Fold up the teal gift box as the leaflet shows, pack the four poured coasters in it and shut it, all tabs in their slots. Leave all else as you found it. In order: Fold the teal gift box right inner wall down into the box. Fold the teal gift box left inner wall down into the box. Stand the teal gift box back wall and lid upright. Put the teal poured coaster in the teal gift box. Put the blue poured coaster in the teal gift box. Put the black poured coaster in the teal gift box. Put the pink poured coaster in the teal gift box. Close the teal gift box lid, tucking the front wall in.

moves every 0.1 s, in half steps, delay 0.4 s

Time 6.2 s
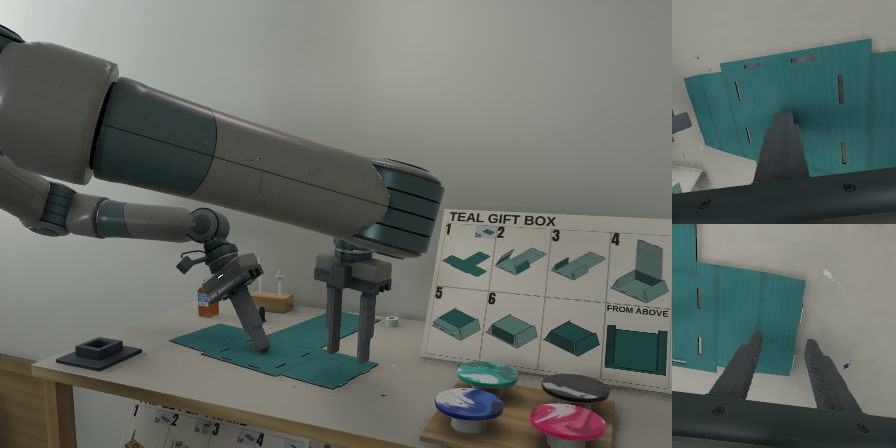C508 R505598512494600504578507438052e514522424 L466604542543584466434555551000e353539576

hold
hold
hold
R503498500
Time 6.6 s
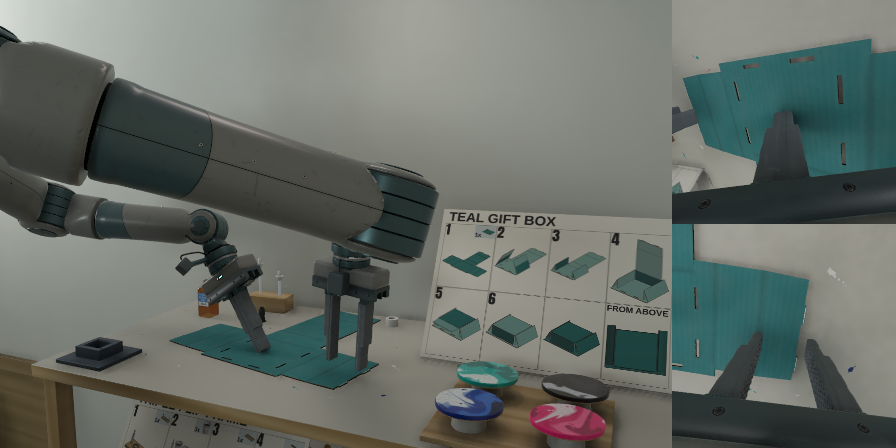C508 R505600512495600505579507438052e513523425 L466605542544583466434555551000e353539576

R504498498
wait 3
R499512502
R499524504
R495532506
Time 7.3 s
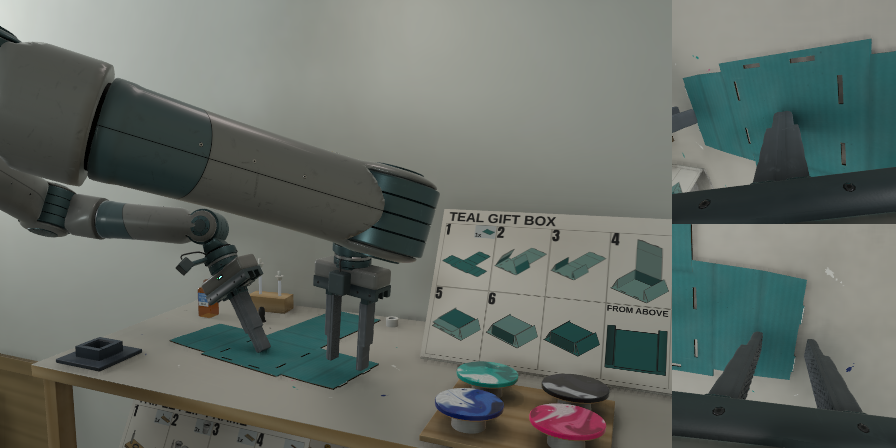C508 R505600512495600505578507438052e513523424 L466605542544584466434555551000e353539576

R497530508
R491522508
R487514510
R483506512
R479506514
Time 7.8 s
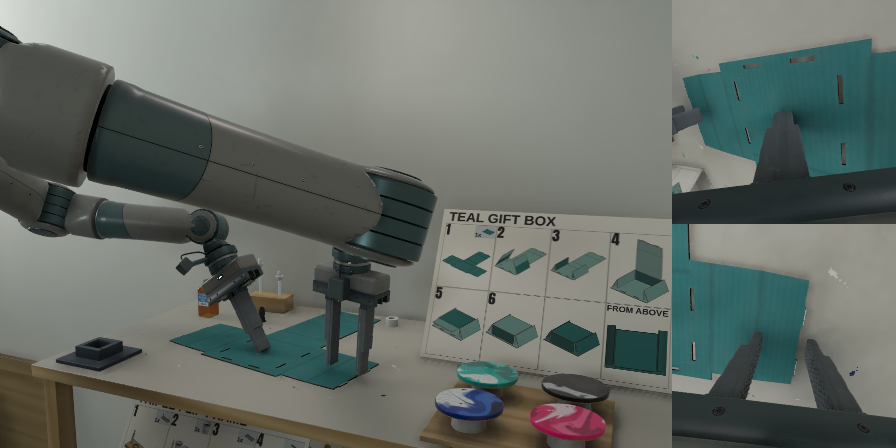C508 R505603512494600505578507438052e513525425 L466605542544584466434555551000e353539576

R482504513
R484502510
R485496509
R485492509
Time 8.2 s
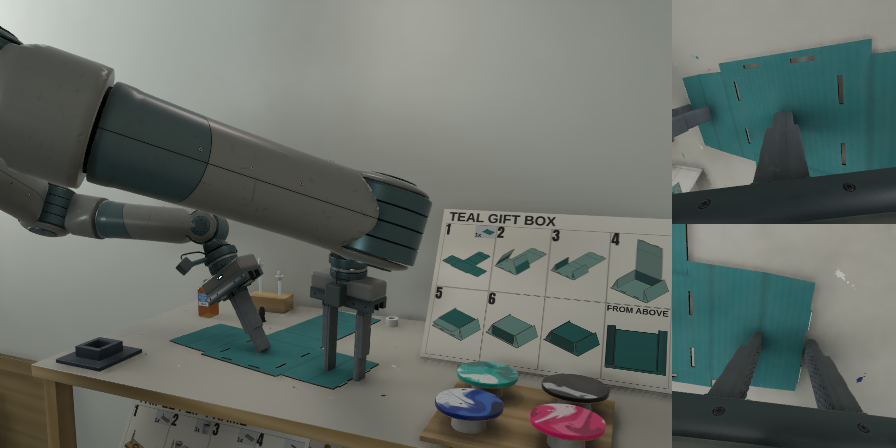C508 R503606514495600504578506438053e511526427 L466605542543584467434555551000e353539576

R485488509
R485486509
R485484509
R484482510
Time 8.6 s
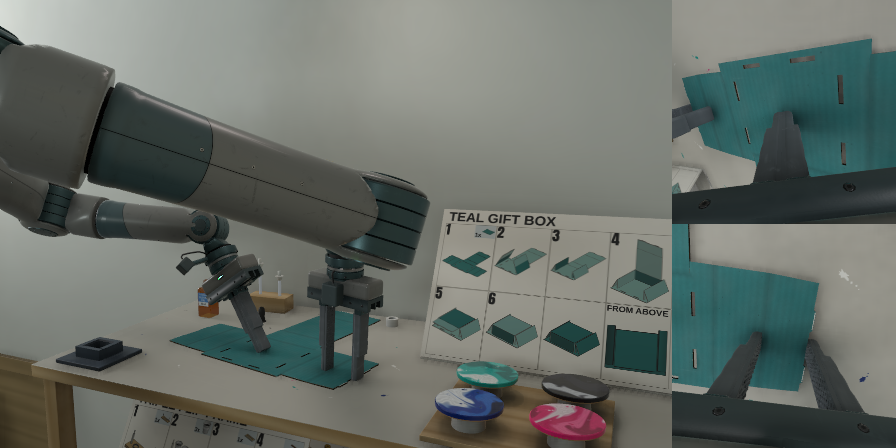C508 R503606514497600503578505438054e511526428 L466605542543584467434554551000e353539576

R483478512
R480476515
R476474517
R472474519503498505500
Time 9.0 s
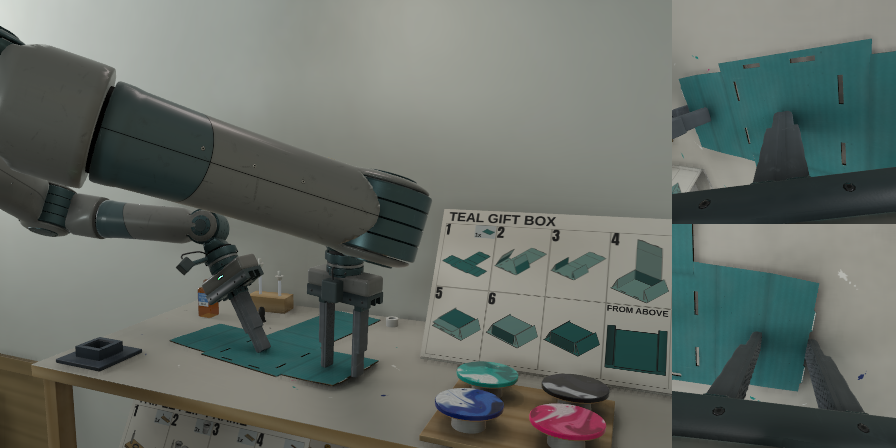C508 R503604514497600503578505438054e511525428 L466605542543584467434554551000e353539576

R469474524
R467476525
R466480527
R471486523
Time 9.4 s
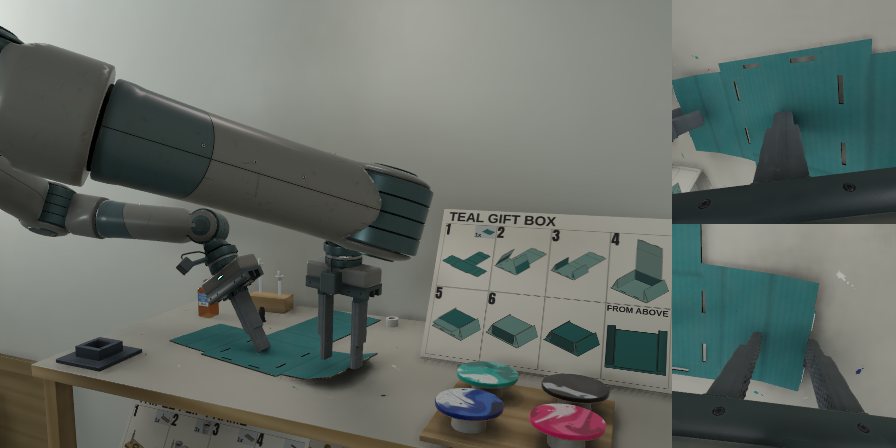C508 R502600514497600503578504438054e512523429 L466605542543584467434554551000e353539576

R474486520
R474492520
R473496522
R473500522
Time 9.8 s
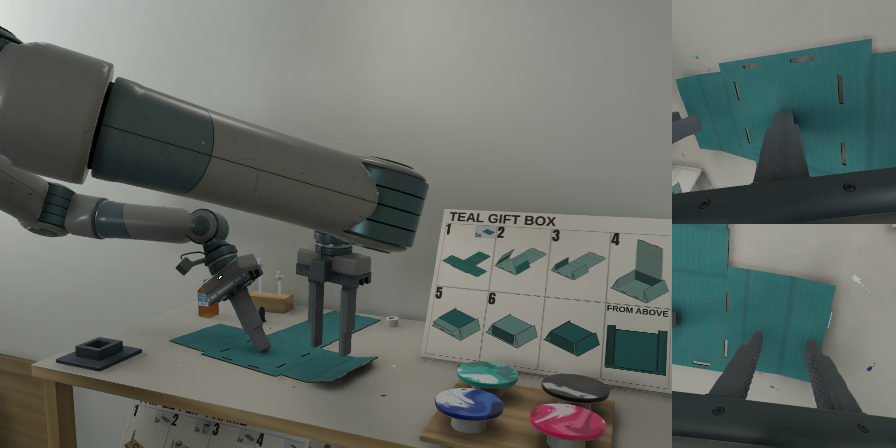C508 R497596518495600504579506439052e511522432 L466605542544584466434555551000e353539576

R484490513
R503480500
R536474475498500496500
R565480450497500495470
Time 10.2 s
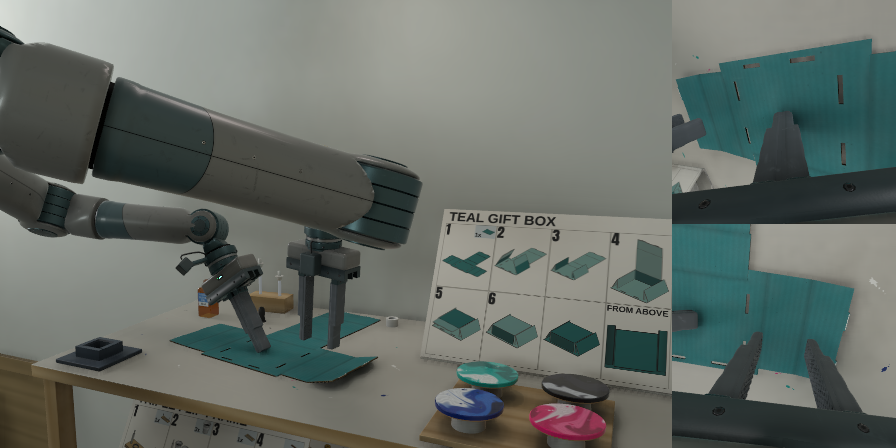C508 R492594522495600505579507439052e510521435 L466605542544583466434555551000e353539576

R584490434
R587500429499500502500
R575512437503500505500
R559522452507500508500
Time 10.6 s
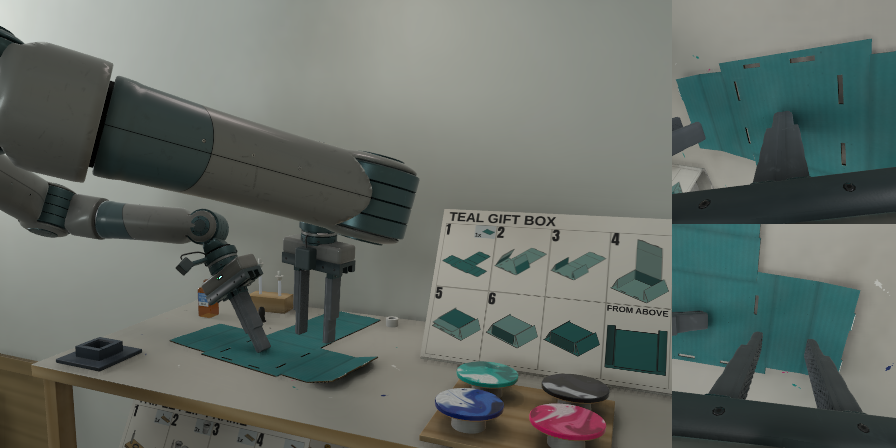C508 R492591523495600504579506439052e510520436 L466605542544583466434555551000e353539576

R535534472507500511500
R518540487508500512500
R508532496
R504518498
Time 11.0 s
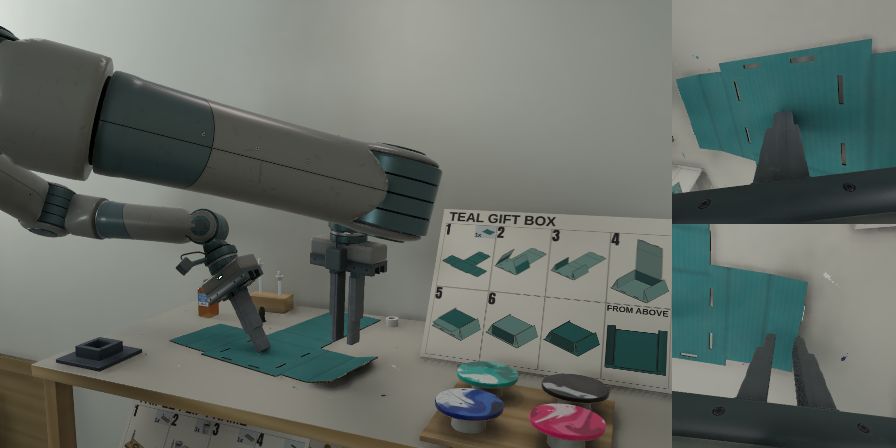C508 R506591512496600504579506439022e515518425 L466605542544584466434555551000e353539576

R500506500
hold
hold
hold
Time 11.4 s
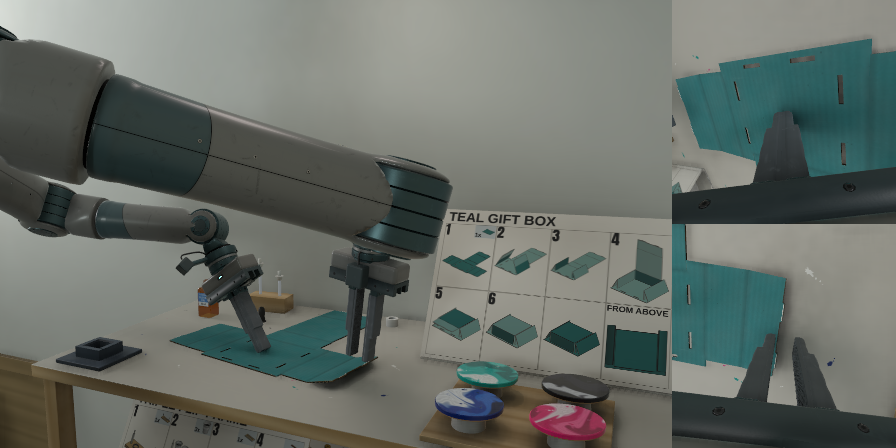C508 R510597508490599508578513439022e516521418 L466605542544584466434555551000e353539576

hold
R500502500
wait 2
R489514507498500499515
R480526515497500495530
R473536522493500492500
R476536524493502492500
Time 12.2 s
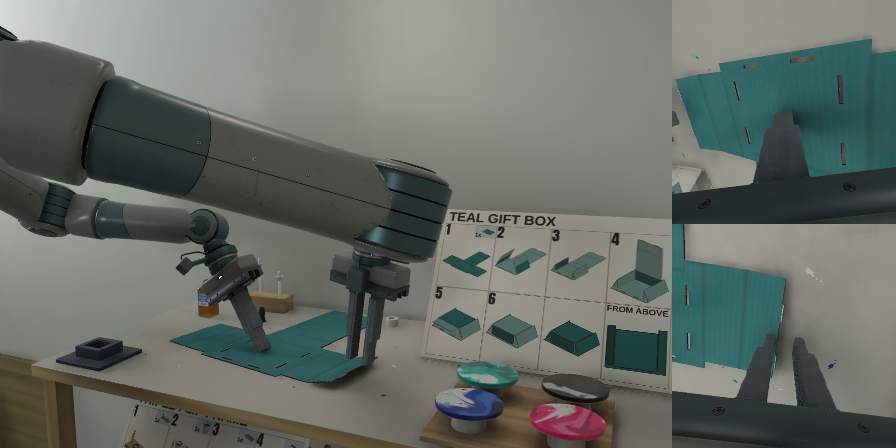C508 R510597508489599508578514439022e515522418 L466605542544584466434555551000e353539576

R479536519495502493500
R486532512
R488522508
R488512508
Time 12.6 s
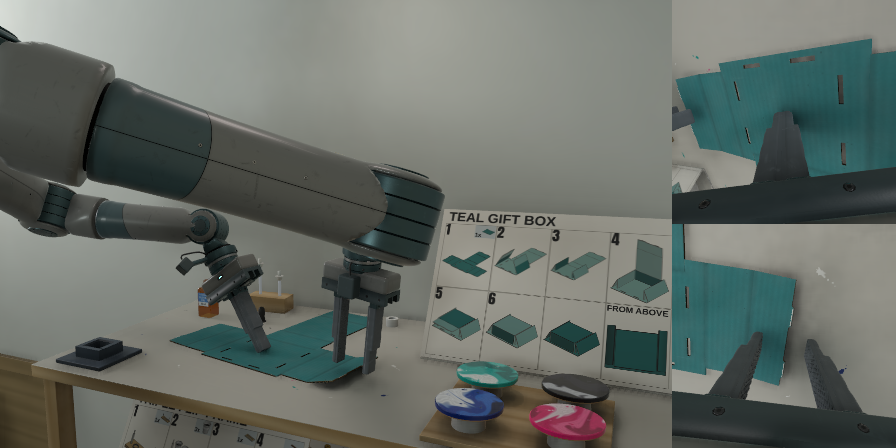C508 R507602511492600506579510439052e514523421 L466605542544584467434555551000e353539576

R482512513
R476510517
R478510515
R483508509
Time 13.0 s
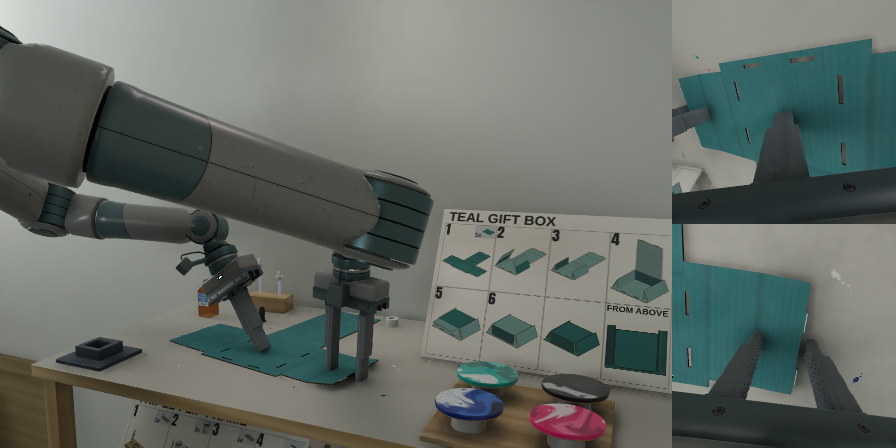C508 R505606513495600504578506438052e512526426 L466605542544584467434555551000e353539576

R488504506
R488500506
R487496507
R487492507
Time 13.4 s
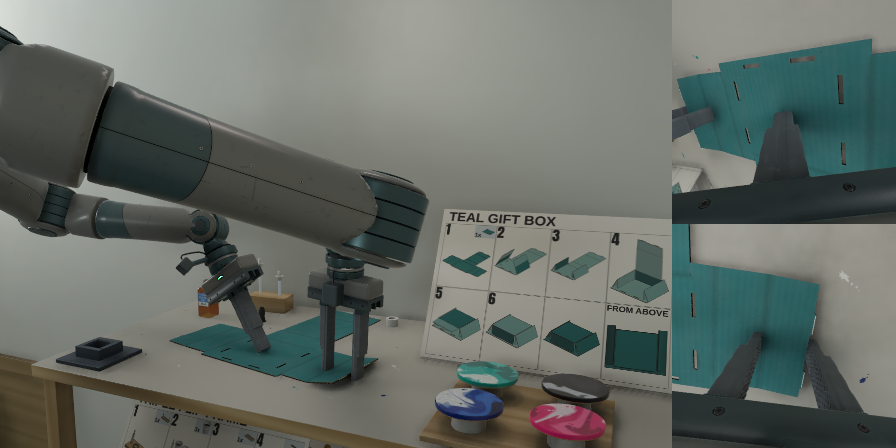C508 R503606514497600503578504438053e511526429 L466605542543584467434555551000e353539576

R487488507
R484486508
R483482509
R481478511
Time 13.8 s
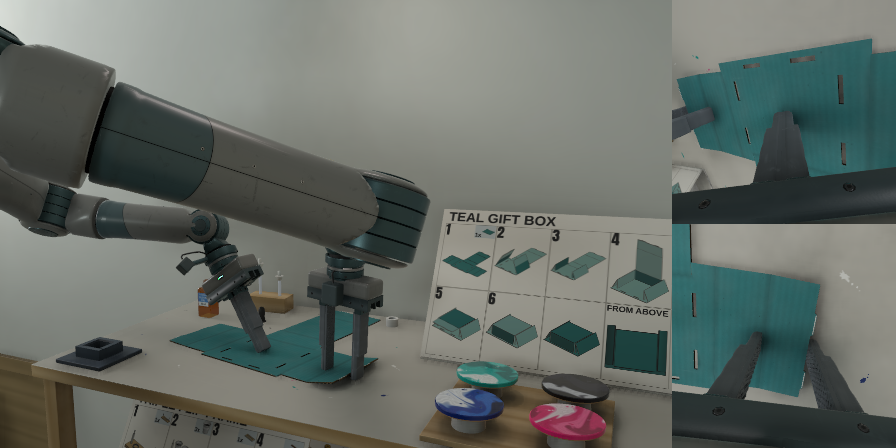C508 R503605514496600503578505438054e511526429 L466605542543584467434555551000e353539576

R480476512
R479476514
R478476515
R475476518
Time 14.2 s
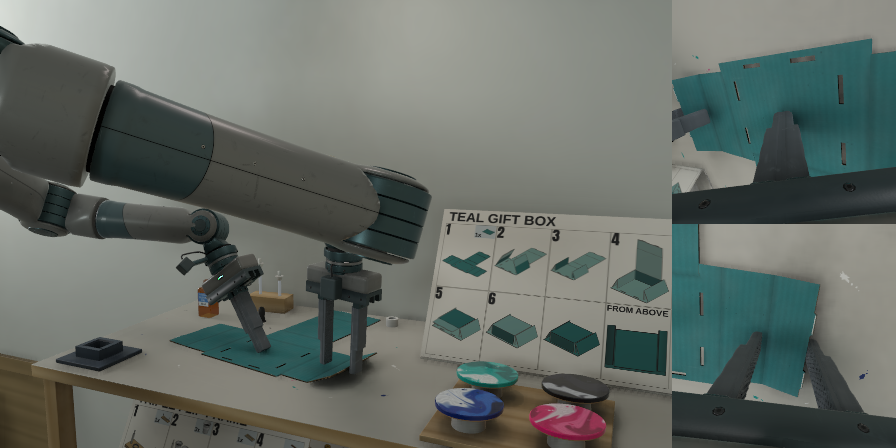C508 R502602515496600504578505438054e512524429 L466605542543584467434555551000e353539576

R473478522
R470480522
R469486524
R469492524
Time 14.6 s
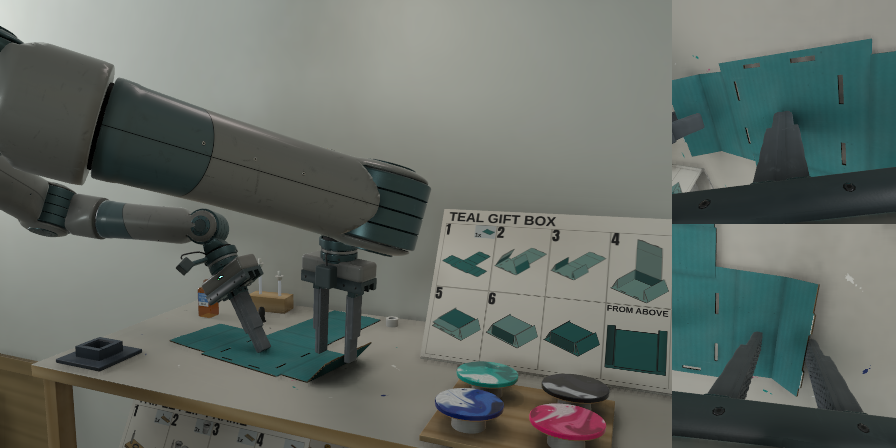C508 R500598517496600504578506438053e512522430 L466605542543584467434555551000e353539576

R469498524
R473502522
R483492512e492506514
R497480500
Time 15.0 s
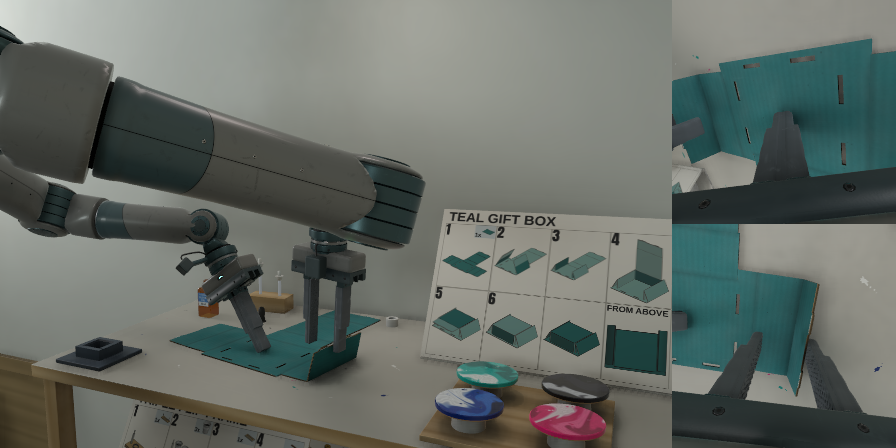C508 R495595520495600504578506438052e511521433 L466605542544584467434555551000e353539576

R526476474498500499500
R557480448498500496470
R580490431
R587502429500500500500
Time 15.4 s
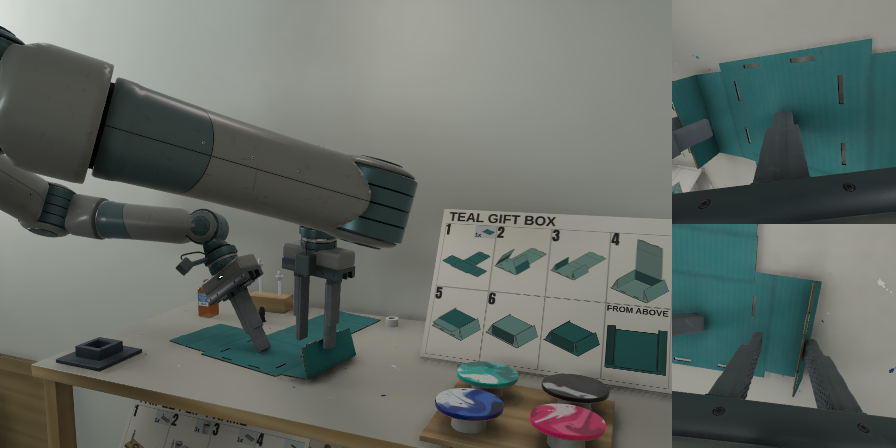C508 R491594523495600504578506438052e509522437 L466605542544583466434555551000e353539576

R577516439503500505500
R559528452505500509500
R536540470507500511500
R521544486508500512500
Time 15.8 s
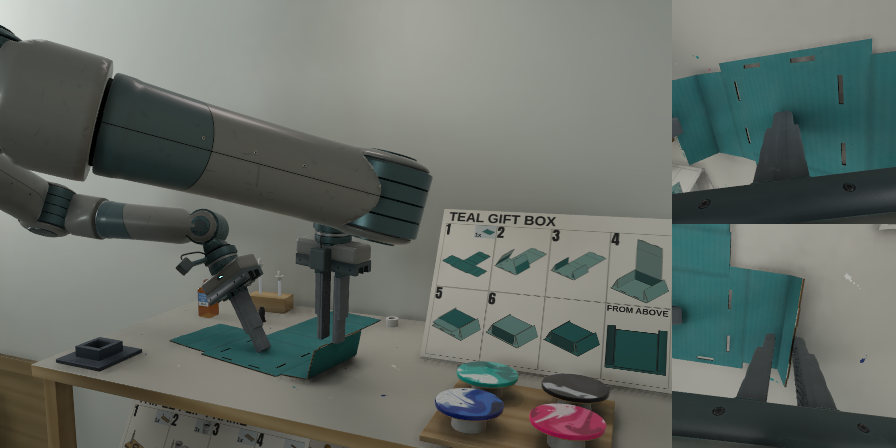C508 R498591517497600504579505438022e512519430 L466605542544583466434555551000e353539576

R508534496
hold
hold
hold
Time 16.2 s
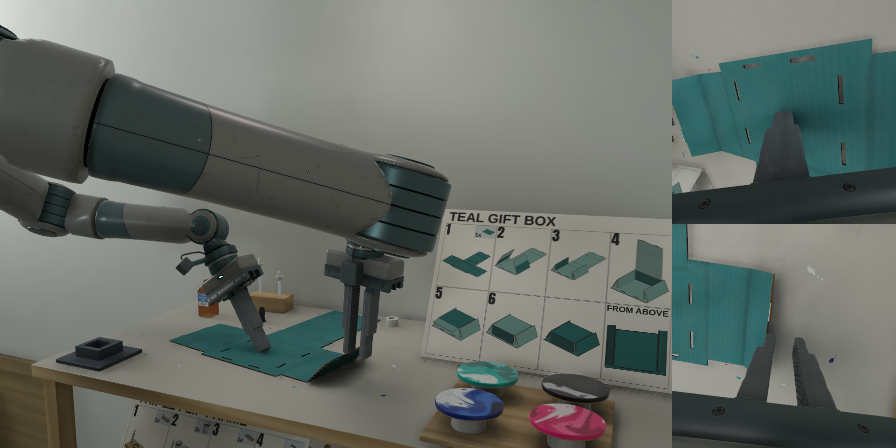C508 R509596508492599507578511439022e515521420 L466605542544584467434555551000e353539576

hold
R490502510
R481502521
R473496527497500495500
R473488527492500488500
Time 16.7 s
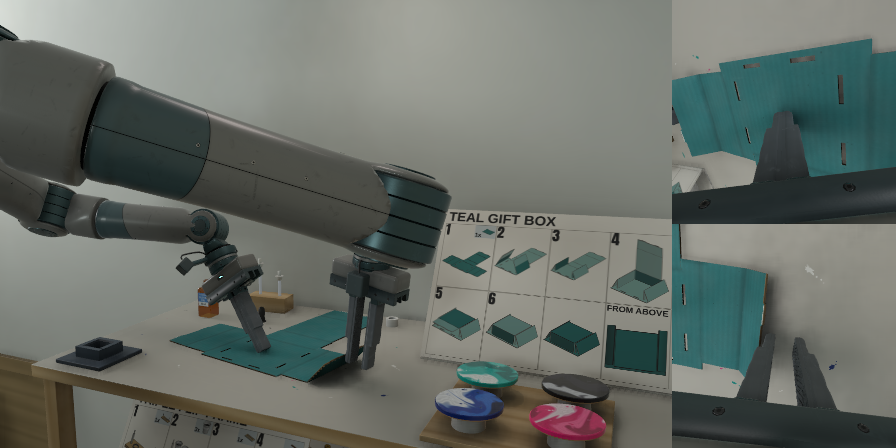C508 R510599508489599509578514439022e515523418 L466605542544584466434555551000e353539576

R472482526487500484500
R471476523485500483500
R473474522490500487500
R474474520
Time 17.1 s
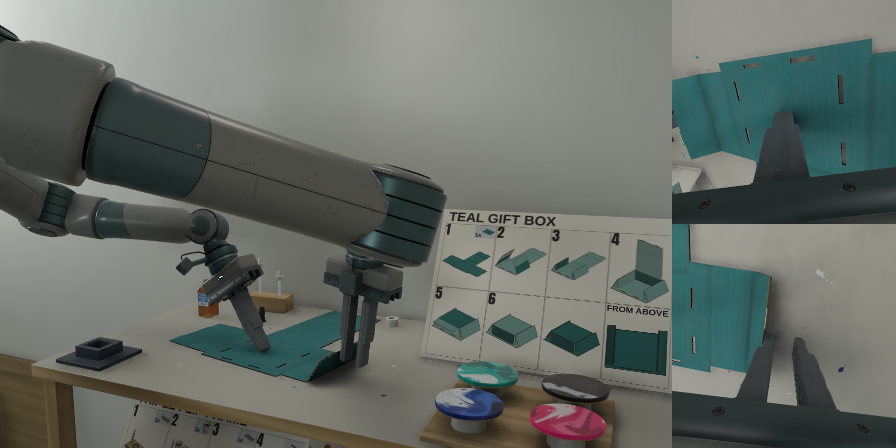C508 R507599511491599508578512439022e514523420 L466605542544584467434555551000e353539576

R474474523
R471474523
R465476528
R461478533500500500524
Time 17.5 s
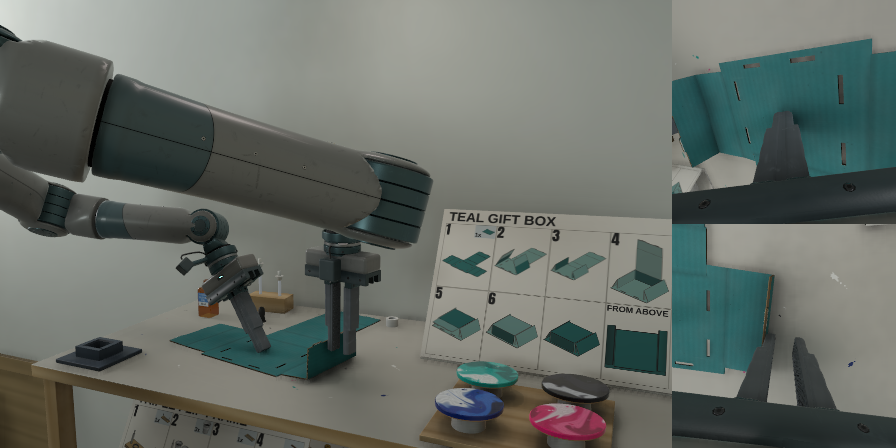C508 R502595515500600501579501438022e512520430 L466605542544583466434555551000e353539576

R464486530
R473496524502500501540
R481508518502500501524
R483516515
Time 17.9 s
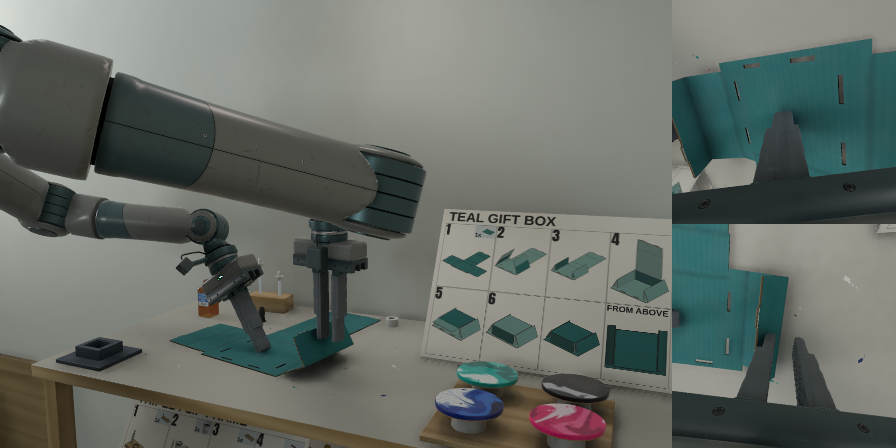C508 R498591518500600500579500438022e511518434 L466605542544584467434555551000e353539576

R483524515
R483530515
R484532513
R488534511500500500488
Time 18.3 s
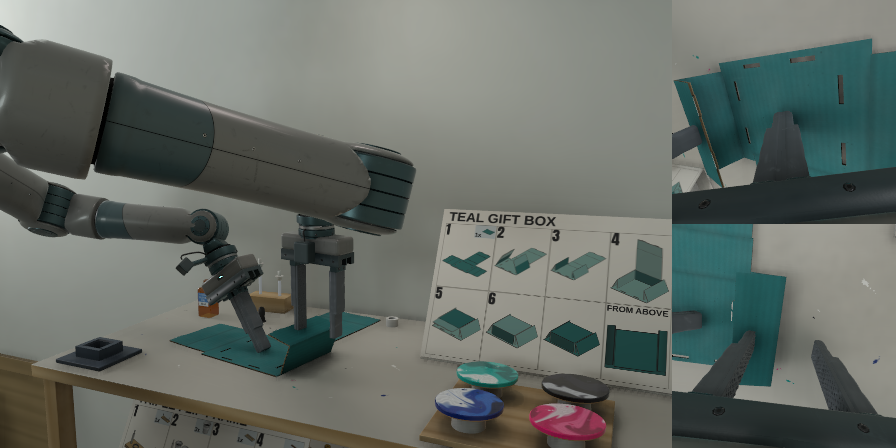C508 R492590523500600500579500439070e509518439 L466605542544583467434555551000e353539576

R491534508
R491532508500500500486
R488526508
R487518510500500500486
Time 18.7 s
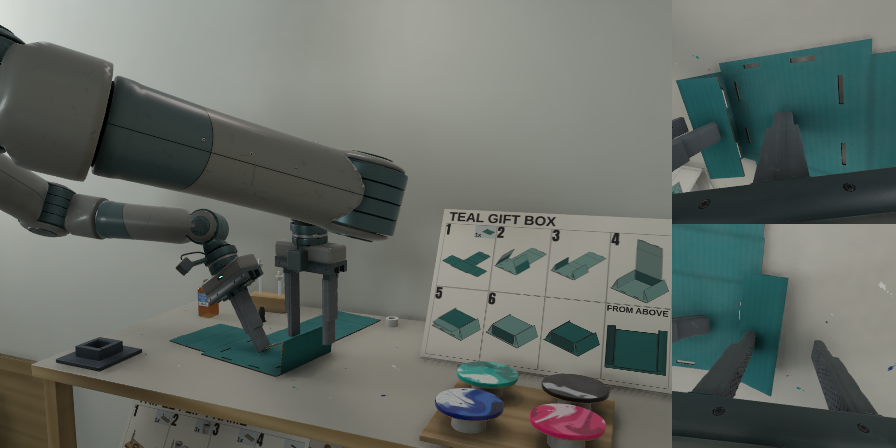C508 R489594525500600501579500439070e507520442 L466605542544583466434555551000e353539576

R487516507
R488514506500500500490
R491514505500500500487
R491512505
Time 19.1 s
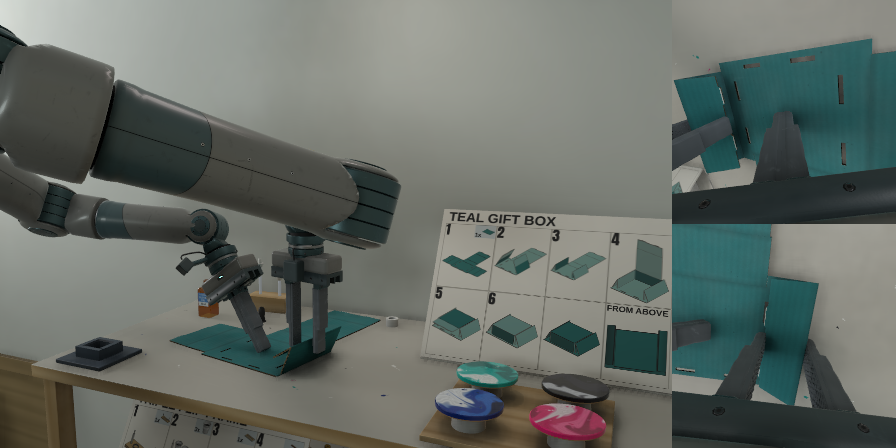C508 R487599527500600501579501439032e505523444 L466605542544583466434555551000e353539576

R492510504
R495512503
R495512503
R492512504
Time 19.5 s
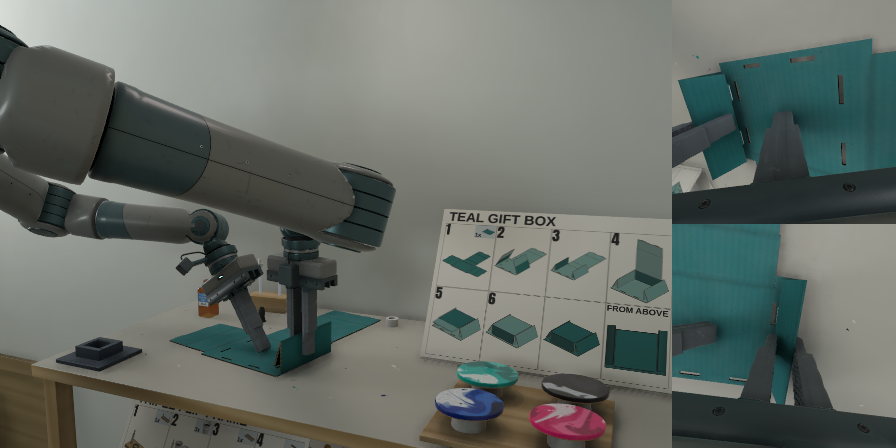C508 R485601528500600501579501439018e504524446 L466605542544583466434555551000e353539576

R491512505
R491506505
R491504505
R491504505502500501495
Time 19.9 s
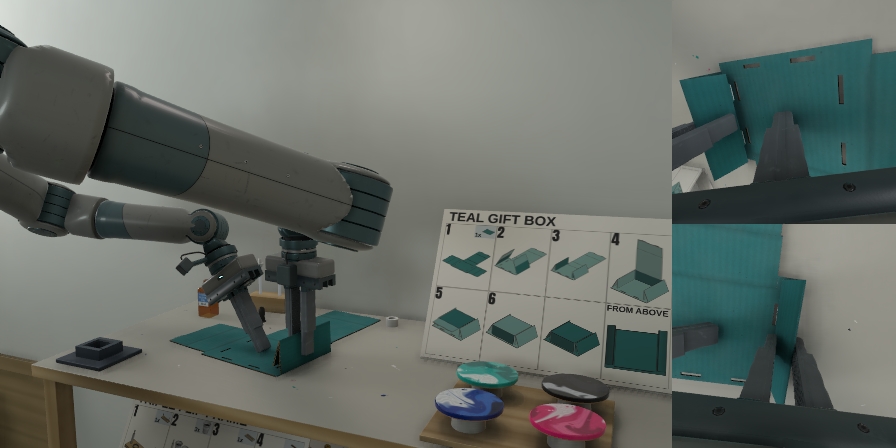C508 R485601529501600500579499438019e503524447 L466605542544584467434555551000e353539576

hold
hold
hold
R489504507
